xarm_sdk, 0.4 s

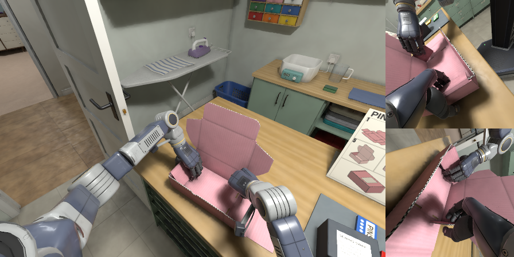R 492 -68 912, 41 -29 -86, 57 82 0, 20, tips 15 30 125, 21 65 126, 4 65 126, -12 66 122, -27 69 110. L 543 158 871, 4 10 -99, 35 93 11, 52, tips 15 -13 124, 21 -81 125, 4 -80 125, -12 -81 121, -28 -83 109. Base. Head 14 40. Camera 113 21 1487, 74 18 -65, 24 -97 0
right.set_servo_cartesian([491.8, -67.6, 911.9, -179.9, 30.2, 145.1])
right.set_gripper_position(175)
right.move_thumb(14.7, 29.8, 124.6)
right.move_index(21.0, 64.5, 125.7)
right.move_middle(3.8, 64.6, 125.7)
right.move_ring(-12.3, 66.0, 121.5)
right.move_little(-27.3, 68.8, 109.6)
left.set_servo_cartesian([542.7, 158.0, 870.9, 173.8, -0.1, 159.2])
left.set_gripper_position(463)
left.move_thumb(15.5, -13.1, 124.5)
left.move_index(20.9, -80.5, 125.2)
left.move_middle(4.0, -80.3, 125.3)
left.move_ring(-12.2, -80.9, 121.1)
left.move_little(-27.8, -82.8, 108.9)
base.move(0.0, 0.0, 0.0)
head.move(14.0, 40.2)

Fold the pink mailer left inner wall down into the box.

right.set_servo_cartesian([492.8, -67.5, 911.3, -179.8, 30.1, 145.1])
right.set_gripper_position(66)
right.move_thumb(14.7, 32.0, 123.7)
right.move_index(21.0, 55.1, 125.8)
right.move_middle(3.8, 55.1, 125.7)
right.move_ring(-12.4, 63.9, 120.8)
right.move_little(-27.3, 59.5, 109.6)
left.set_servo_cartesian([543.0, 158.7, 861.4, 172.7, -0.3, 159.4])
left.set_gripper_position(519)
left.move_thumb(15.6, -13.1, 124.5)
left.move_index(21.7, -88.6, 125.4)
left.move_middle(3.5, -84.6, 126.9)
left.move_ring(-13.0, -79.0, 121.5)
left.move_little(-28.0, -82.3, 109.0)
base.move(0.1, 0.1, 0.0)
